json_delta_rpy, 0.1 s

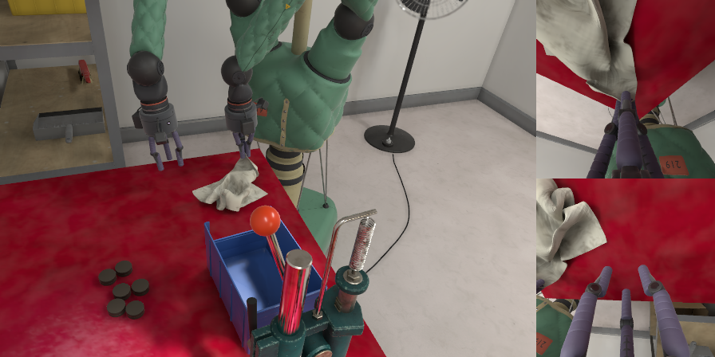R 588 -97 794, -1 18 -98, 95 -32 -7, 45. L 422 33 766, -7 9 -99, 26 -96 -11, 4. Camera 1326 480 1442, -74 -30 -60, -42 90 7

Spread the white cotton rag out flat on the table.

{"right": {"position": {"x": 0.7, "y": 18.4, "z": -5.1}, "rotation": {"roll": -1.1, "pitch": 0.4, "yaw": 0.0}}, "left": {"position": {"x": -1.3, "y": 0.0, "z": 0.6}, "rotation": {"roll": 0.1, "pitch": -0.8, "yaw": -0.2}, "grip": 0.06}}
